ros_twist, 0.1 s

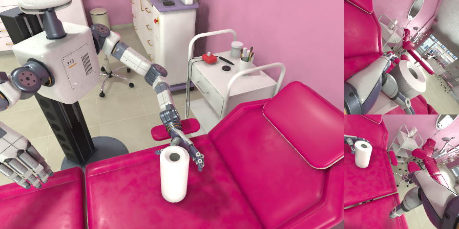R 419 -489 422, 0 0 -100, 100 0 0, 96, tips 15 -12 123, 21 106 124, 4 106 125, -13 107 122, -28 104 102. L 671 -186 189, 4 -98 -20, -100 -4 -1, 96, tips 15 36 106, 21 -130 107, 4 -130 108, -13 -131 105, -31 -125 84. Base. Camera 851 -636 868, -30 67 -68, 91 41 0

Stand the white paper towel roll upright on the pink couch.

right_twist: {linear: {x: 0.000, y: 0.000, z: 0.000}, angular: {x: 0.00, y: 0.00, z: 0.00}}
right_gripper: {position: 0.096}
right_thumb: {thumb_x: 0.000, thumb_y: 0.000, thumb_z: 0.000}
right_index: {index_x: 0.000, index_y: 0.000, index_z: 0.000}
right_middle: {middle_x: 0.000, middle_y: 0.000, middle_z: 0.000}
right_ring: {ring_x: 0.000, ring_y: 0.000, ring_z: 0.000}
right_little: {little_x: 0.000, little_y: 0.000, little_z: 0.000}
left_twist: {linear: {x: 0.004, y: 0.110, z: 0.009}, angular: {x: 0.00, y: 0.00, z: 0.00}}
left_gripper: {position: 0.096}
left_thumb: {thumb_x: 0.000, thumb_y: 0.000, thumb_z: 0.000}
left_index: {index_x: 0.000, index_y: 0.000, index_z: 0.000}
left_middle: {middle_x: 0.000, middle_y: 0.000, middle_z: 0.000}
left_ring: {ring_x: 0.000, ring_y: 0.000, ring_z: 0.000}
left_little: {little_x: 0.000, little_y: 0.000, little_z: 0.000}
cmd_vel: {linear: {x: 0.000, y: 0.000}, angular: {z: 0.00}}
